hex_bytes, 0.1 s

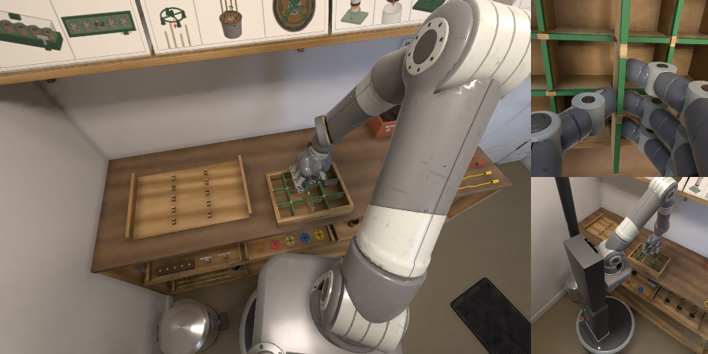R 147 776 463, -11 99 -2, -97 -12 -21, 0, tips 0 -13 176, 30 10 178, 0 10 178, -30 10 178. Base. Head 5 58. Camera 885, 0 85 53, 100 0 0

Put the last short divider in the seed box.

7FD7FC80A8037F27FEFFF800800800800800800800800800800800800800800800800800
